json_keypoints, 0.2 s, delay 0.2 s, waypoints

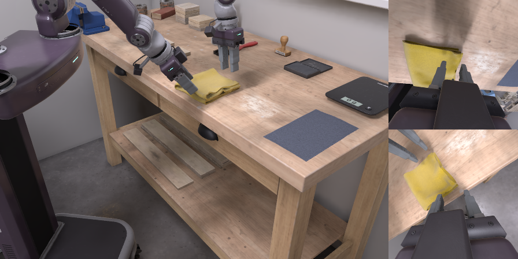R 482 100 238, 49 34 -80, 37 -91 -16, 51. L 590 234 240, 10 -8 -99, 75 -65 12, 35. Camera 655 -856 703, -14 83 -54, 99 15 -2
{"right": {"points": [423.2, 59.1, 333.6, 469.1, 132.8, 243.5, 495.5, 68.1, 231.9]}, "left": {"points": [578.9, 243.4, 359.3, 610.7, 216.0, 243.6, 569.9, 251.5, 236.8]}}

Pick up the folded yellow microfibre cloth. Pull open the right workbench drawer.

{"right": {"points": [399.0, 43.7, 320.2, 460.8, 120.4, 242.0, 473.3, 49.9, 218.9]}, "left": {"points": [561.9, 253.6, 367.6, 594.0, 226.3, 252.0, 553.2, 261.7, 245.2]}}
